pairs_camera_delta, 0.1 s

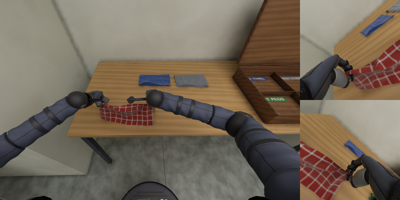R -1 24 703, 0 58 81, -7 -81 58, 0, tips 16 42 122, 23 57 124, 6 58 124, -11 43 56, -22 42 51. L -273 28 701, 0 58 82, 1 82 -58, 0, tips 15 -41 122, 23 -56 124, 6 -56 124, -11 -43 56, -22 -41 51. Base. Head 0 50. Camera 681, 0 -64 -77

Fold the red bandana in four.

R: position x=+4 y=-15 z=-14 rotation rx=+1.5 ry=-0.1 rz=-0.2 grip=-1 thumb thumb_x=+0 thumb_y=+5 thumb_z=-2 index index_x=+0 index_y=-3 index_z=-1 middle middle_x=+0 middle_y=-2 middle_z=-1 ring ring_x=+0 ring_y=+0 ring_z=+0 little little_x=+1 little_y=+0 little_z=+0 | L: position x=+4 y=-16 z=-15 rotation rx=+1.3 ry=+0.0 rz=+0.0 grip=+1 thumb thumb_x=+1 thumb_y=-5 thumb_z=-2 index index_x=-1 index_y=+4 index_z=-1 middle middle_x=+1 middle_y=+2 middle_z=-1 ring ring_x=+0 ring_y=+0 ring_z=+0 little little_x=+1 little_y=+0 little_z=+0 | base forward=+0 left=+0 turn_left=+0.0 | head pan=+0.0 tilt=+0.2
